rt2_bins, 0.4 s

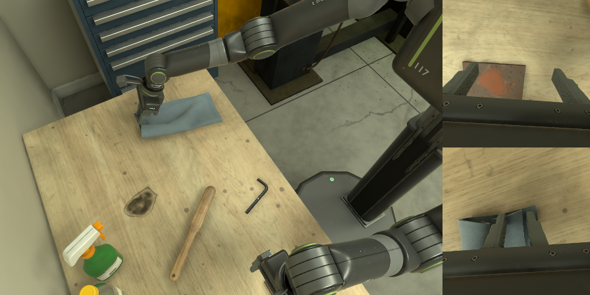R 686 -513 22, 40 -9 -91, -22 -97 0, 30. L 641 140 172, 16 -5 -99, 0 -100 5, 110. Camera 773 162 892, -25 -44 -86, -87 49 0

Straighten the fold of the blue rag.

0 130 135 128 129 128 128 242 128 128 128 128 128 128 0
